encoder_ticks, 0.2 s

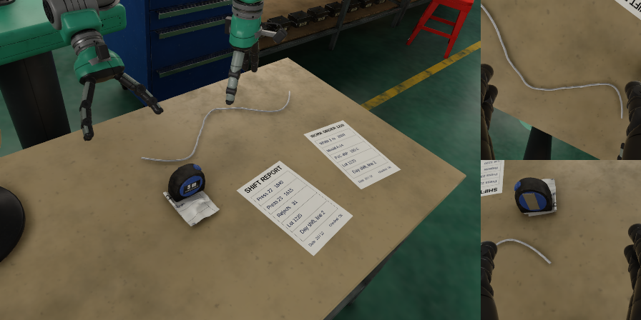R joints -35 8 -5 37 49 -13 90, 591 -50 112, 78 -11 -62, -16 -99 -2, 126, tips 0 -75 146, 12 74 147, -12 74 147. L joints -4 13 2 19 -4 21 118, 683 195 158, 7 2 -100, 41 -91 1, 126, tips 0 76 146, 12 -74 147, -12 -74 147. Camera 1099 -372 602, -39 60 -70, 74 66 14
1653,2137,1990,2465,2604,1902,3076,126,0,-75,146,12,74,147,-12,74,147,2002,2191,2066,2261,2003,2288,3391,126,0,76,146,12,-74,147,-12,-74,147

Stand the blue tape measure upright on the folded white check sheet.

1653,2137,1990,2465,2605,1902,3076,126,0,-75,146,12,74,147,-12,74,147,2011,2182,2073,2274,1991,2279,3358,126,0,75,146,12,-74,147,-12,-74,147
